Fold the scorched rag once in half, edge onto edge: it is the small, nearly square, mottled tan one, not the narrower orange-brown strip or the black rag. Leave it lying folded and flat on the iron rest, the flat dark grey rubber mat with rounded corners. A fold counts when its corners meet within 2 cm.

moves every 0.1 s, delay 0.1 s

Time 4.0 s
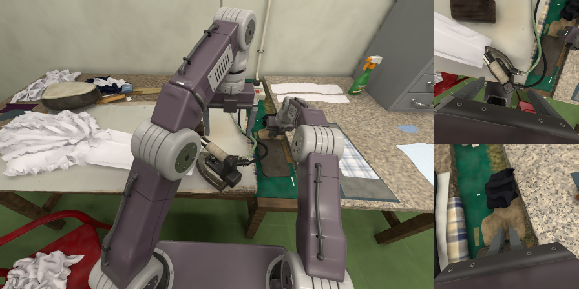C547 R568654408503591540600500493015e556576319 L507593346500600500600500495110e477557300

R499502499499500500494
hold
hold
hold
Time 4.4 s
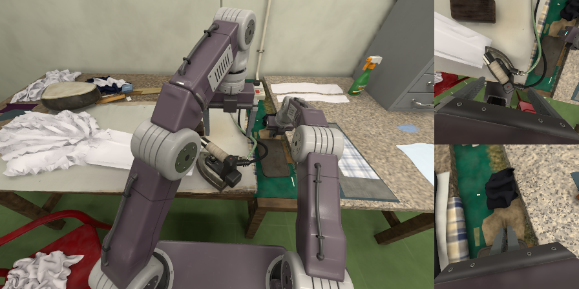C547 R568654408503592540600500493008e556577319 L507593346500600500600500495110e477557300

R500502499500500500495
hold
hold
hold
R499497498499500500500
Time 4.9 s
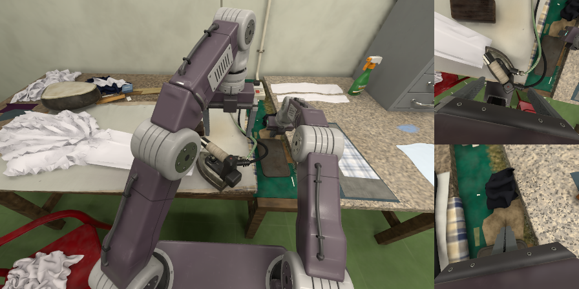C547 R568654408503592540600500492002e556576319 L507593346500600500600500495110e477557300

R499489496
R499482493498500500500
R499480489496501500500
R499483485494501500500
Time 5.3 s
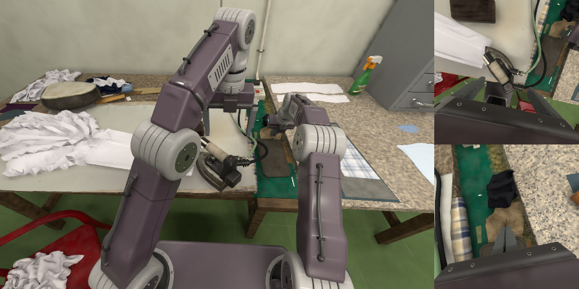C547 R568649406503593538600500492002e556575318 L507593346500600500600500495110e477557300

R499487480492501501500
R499491482492501501500
hold
hold
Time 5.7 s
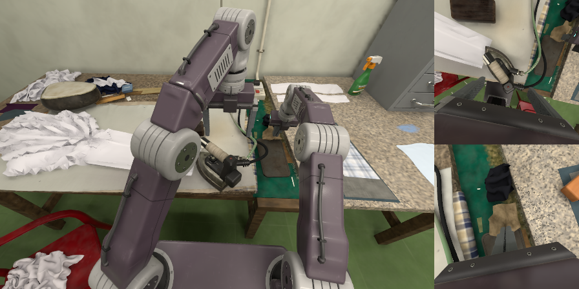C547 R568645399503596529600500491002e556573317 L507593346500600500600500495110e477557300

R499500499
hold
hold
hold
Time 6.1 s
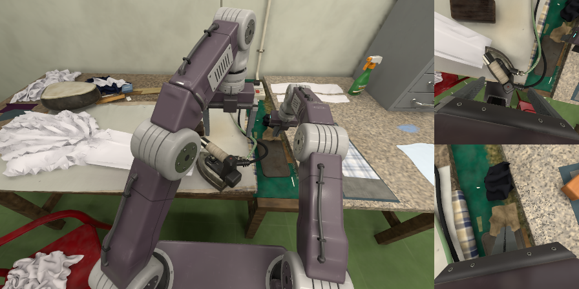C547 R568645399503596528600500491002e556573317 L507593346500600500600500495110e477557300

hold
R499498498
hold
hold
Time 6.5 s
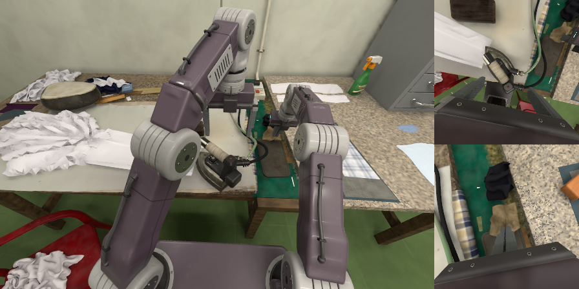C547 R568645399503596528600500491002e555573317 L507593346500600500600500495110e477557300

hold
hold
R499491494496501500500
R500484487492502501500
R500486476489502501500
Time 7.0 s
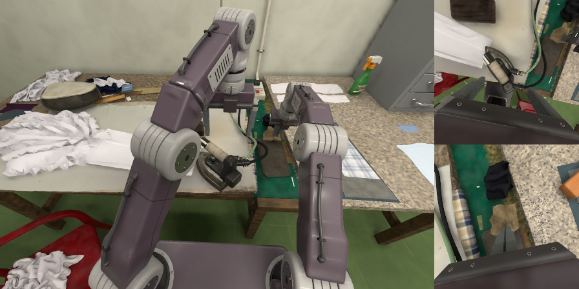C547 R567641397502597523599500489002e556574318 L507593346500600500600500495110e477557300

R499494467488501501500
R499499462487500501500
R499501462488500501500
R499501475492500501500
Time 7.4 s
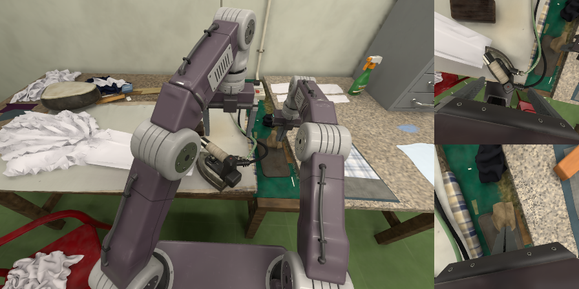C547 R567640385501600509599500488002e556572316 L507593346500600500600500495110e477557300

R499500489
hold
hold
hold
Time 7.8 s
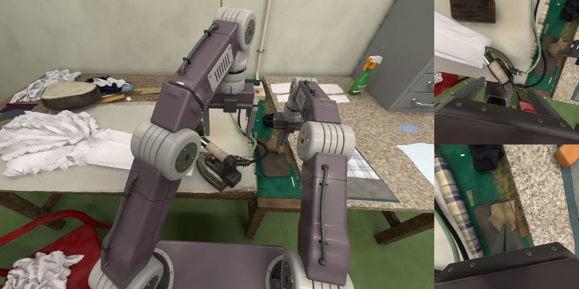C547 R567641380500600503599500488002e556570315 L507593346500600500600500495110e477557300

R499505503
R499511506
R500514508
R500514509
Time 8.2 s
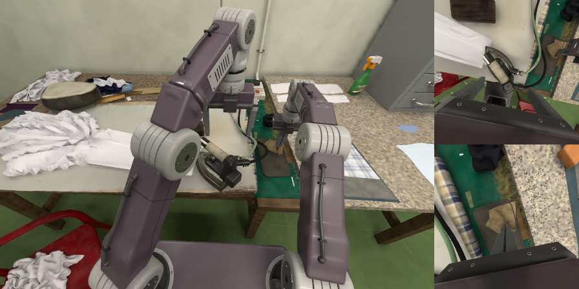C547 R567644382500600503599500488002e556573317 L507593346500600500600500495110e477557300

R500514509
R500513508
R500508504
hold
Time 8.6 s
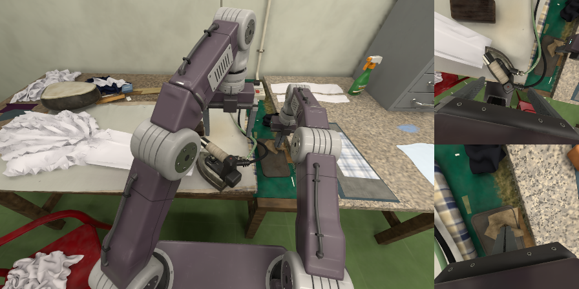C547 R568650386500600503599500488002e557579320 L507593346500600500600500495110e477557300

hold
R499498499
hold
R499499498
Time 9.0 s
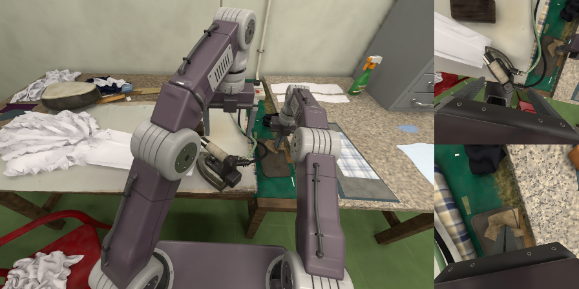C547 R568650386500600504599500488002e557580321 L507593346500600500600500495110e477557300

R499500490499501500500
R498500481498501500500
R497500476498501500500
R497501477498501500500
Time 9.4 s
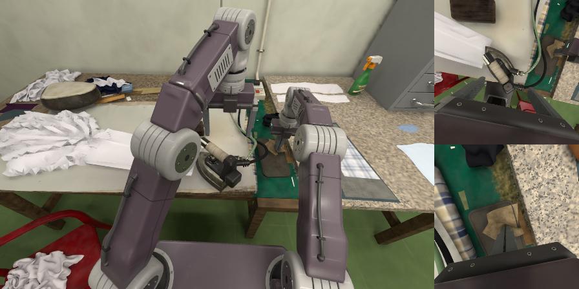C547 R567650381500600502599500488002e556575318 L507593346500600500600500495110e477557300

R498504484498501500500
R499506491
R499505496
hold
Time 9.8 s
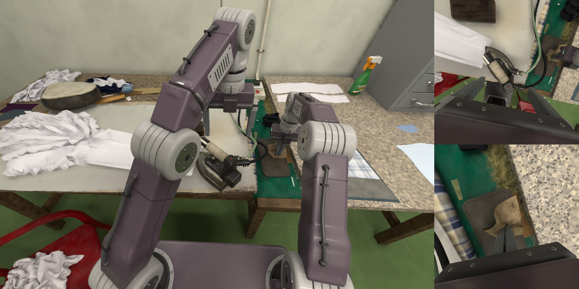C547 R567652376500600501599500486002e556569314 L507593346500600500600500495110e477557300

hold
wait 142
R499501499499500500510
hold
hold
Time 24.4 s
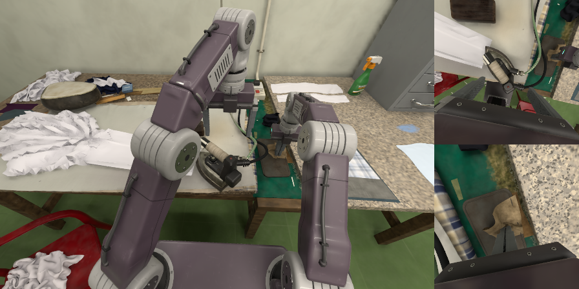C547 R567652376500600500599500486002e556569314 L507593346500600500600500495110e477557300

R500501499
R500499499500500500508
hold
R499499499500500500508
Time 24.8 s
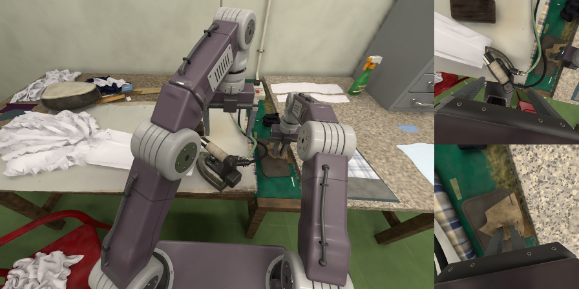C547 R567653376500600500599500486020e556570314 L507593346500600500600500495110e477557300

hold
R499499499500500500508
hold
hold
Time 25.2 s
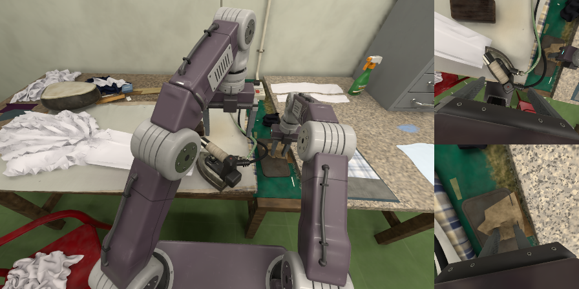C547 R567653375500600500599500486036e556570314 L507593346500600500600500495110e477557300

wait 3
R499486501501504500500
R498474503501511500497
R498476503500522500500
R498486502499532500500
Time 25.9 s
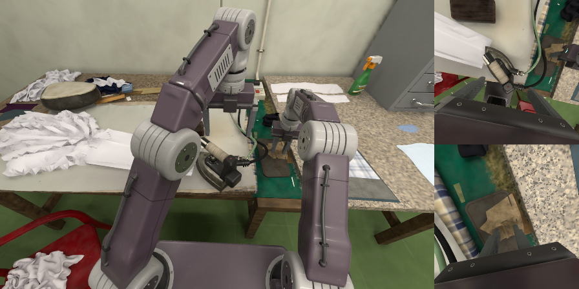C547 R566647376500600501598500479036e555569314 L507593346500600500600500495110e477557300

R499492502500538500500
R498493503500539500500
R498493503500539500500
R498493503500538500500
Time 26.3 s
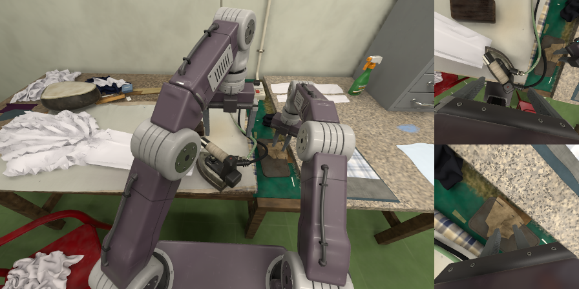C547 R566643378500600500575500434033e555570315 L507593346500600500600500495110e477557300

R498493503500538500500
R498493503500539500497
R498493503501539500500
R498494503501536500500
